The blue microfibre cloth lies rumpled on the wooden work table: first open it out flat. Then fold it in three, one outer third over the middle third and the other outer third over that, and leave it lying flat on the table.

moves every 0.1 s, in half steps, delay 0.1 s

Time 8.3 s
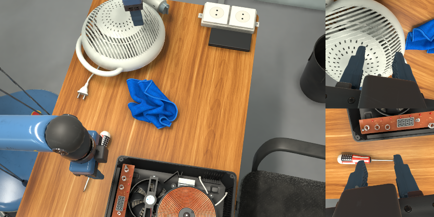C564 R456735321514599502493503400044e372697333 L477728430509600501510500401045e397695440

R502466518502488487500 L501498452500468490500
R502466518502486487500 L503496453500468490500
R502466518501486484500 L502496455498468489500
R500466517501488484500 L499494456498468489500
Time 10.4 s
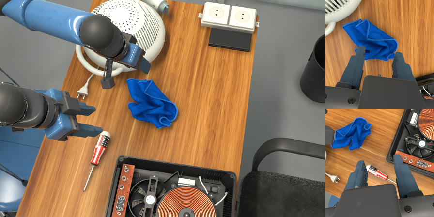C564 R457704337554582520535500406044e361702336 L479725387531593521587481455045e396691417

R500514500e500514500 L500514500e500514500
R499526502e502530501 L500526500e500530500
R499538502e500540500 L500538500e500540500
R500548500e494542501 L500548500e497542501
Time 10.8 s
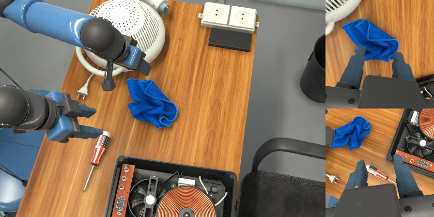C564 R457707337553582520535500406044e361705336 L479729387531593521587481455045e396694417

R500548500e494542501 L500548500e496542502
R500544500e497540501 L500544500e499542502
R500540500e500540500 L500540500e499542502
R500540500e500540500 L499540502e500542500
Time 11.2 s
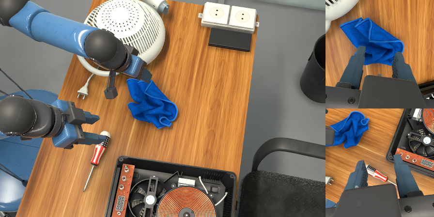C564 R457718337553582520535500406044e360714336 L479739387531593521587481455045e396703418

R500538500e500540500 L499538502e500540500
R500536500e500540500 L500536500e500540500
R498540499e500540500 L500540500e500540500
R498540499e500540500 L500540500e500542500
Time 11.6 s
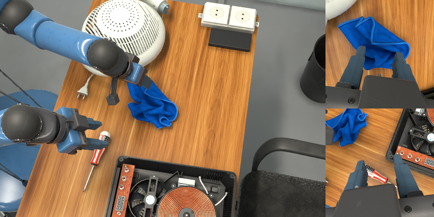C564 R457727337554582520535500406044e360723336 L479748387531593521587481455045e396712418

R500538500e500540500 L500540500e500542500
R500534500e503540499 L500534500e500540500
R499526502e507538500 L500526500e501540498
R500514500e506522499 L500514500e500524500
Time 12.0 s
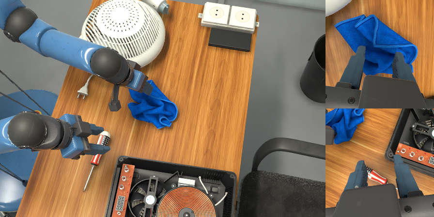C564 R457736337554582520535500406044e360733336 L479757387531593521587481455045e396721418

R500504500
hold
L497500501
hold
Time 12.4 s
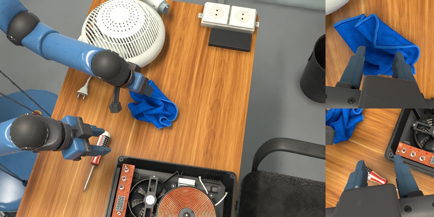C564 R457737337554582520535500406044e361735336 L479759387531593521587481455045e396724417

hold
L502508501
L507518505
L509528508
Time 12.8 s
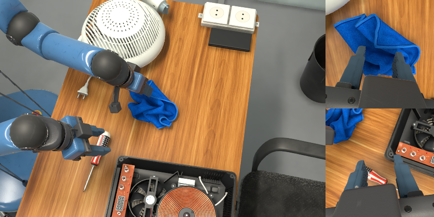C564 R457737337554582520535500406044e361735336 L479759387531593521587481455045e396724418

L512538511
L514540512498500499500
L513536509
L510528507
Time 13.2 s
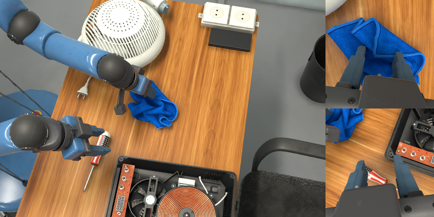C564 R457737337553582520535500406044e361735336 L482767389531593521587481455045e397724419

L508518506
L504510505
hold
hold
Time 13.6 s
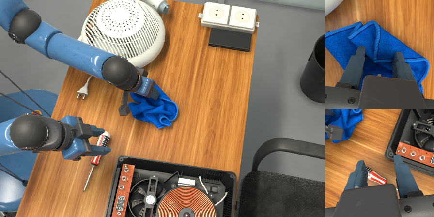C564 R457737337554582520535500406044e361735336 L484772391531593520587481455045e397724420

L498500499500500500460
L498500499500500500490
L500500500500500500490
L500498500500500500490
L500498500500500500490
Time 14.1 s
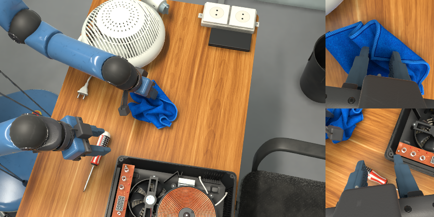C564 R457737337554582520535500406044e361735336 L484772391531593520587481455035e397724420

L500500500500500500490
L500500500500500500490
hold
L500498500500500500490
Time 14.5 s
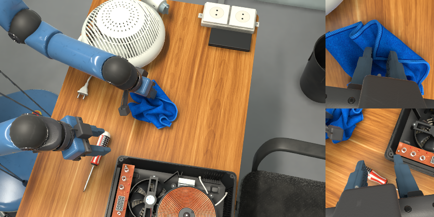C564 R457737337554582520535500406044e361735336 L484772391531593520587481455025e397724420

L500500500500500500490
L500500500500500500492
L500500500500500500492
hold
